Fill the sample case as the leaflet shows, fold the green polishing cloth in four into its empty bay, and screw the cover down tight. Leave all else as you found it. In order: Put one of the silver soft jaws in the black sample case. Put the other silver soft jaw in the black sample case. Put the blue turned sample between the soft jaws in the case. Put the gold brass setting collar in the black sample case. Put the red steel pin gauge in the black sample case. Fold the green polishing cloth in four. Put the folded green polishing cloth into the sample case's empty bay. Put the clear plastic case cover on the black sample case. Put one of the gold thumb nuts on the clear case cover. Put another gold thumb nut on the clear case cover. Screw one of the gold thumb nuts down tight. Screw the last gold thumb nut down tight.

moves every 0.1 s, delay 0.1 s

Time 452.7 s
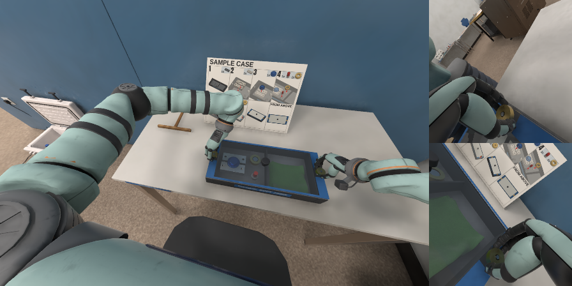C554 R594619309498600499504501600022t512521604i518555605m503556606e635538234 L498618328500600499556501583022t512478604i518445605m503443606e447556326 E514549

R500498499500513499500 L503497498501513500500
R500497499500505500500 L502498498500505500500
Rt504518495
Rt503513497i498492498m501493498
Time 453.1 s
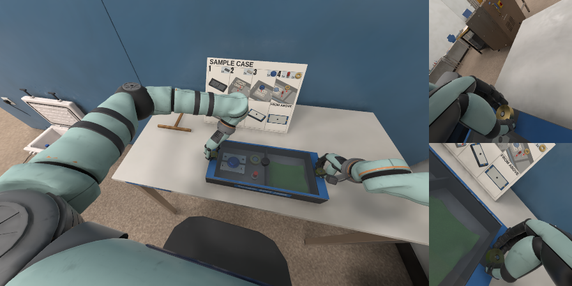C554 R594619309498600499520501598022t512521604i518555605m503556606e635539236 L498618328500600499568501573022t512478604i518445605m503443606e449556326 E514549

hold
hold
hold
R500497498
